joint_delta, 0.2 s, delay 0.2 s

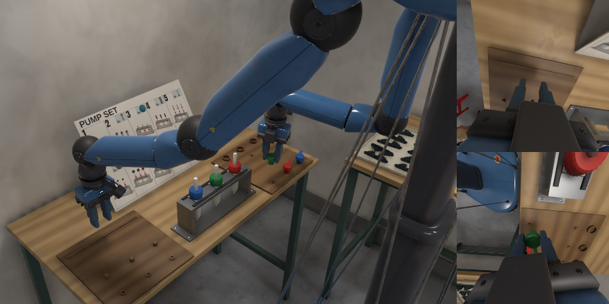R joints -15 -7 103 0 -96 -91, 383 -135 917, 0 0 -100, 96 28 0, 30. L joints 20 32 44 0 -76 -20, 573 394 888, 0 0 -100, 0 -100 0, 30. Torso joints 845. Base. Camera -261 859 1710, 53 -64 -55, -76 -65 2

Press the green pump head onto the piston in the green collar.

R476541522500436695490 L500500501500500500500 B500500500
